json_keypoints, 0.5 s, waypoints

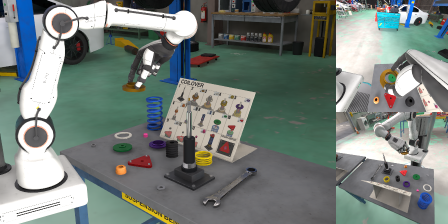R 451 73 1062, -49 5 -87, 11 99 0, 37, tips 21 30 176, 22 113 178, 9 64 89, -14 61 79, -31 59 72. Camera -114 -1214 1391, 46 83 -31, 87 -49 -2
{"arm": {"points": [509.7, 66.2, 1166.5, 447.5, 44.5, 1062.3, 454.0, 101.0, 1062.1], "thumb": [21.0, 30.2, 176.4], "index": [21.8, 112.9, 178.1], "middle": [9.0, 64.0, 89.0], "ring": [-14.3, 61.3, 79.2], "little": [-31.2, 59.4, 72.1]}}

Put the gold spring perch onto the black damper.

{"arm": {"points": [568.2, -76.0, 1200.0, 504.8, -70.1, 1096.2, 523.0, -32.6, 1095.6], "thumb": [22.9, 45.9, 173.4], "index": [22.8, 98.4, 176.6], "middle": [9.1, 64.1, 89.0], "ring": [-14.5, 61.7, 78.5], "little": [-30.5, 59.4, 72.3]}}
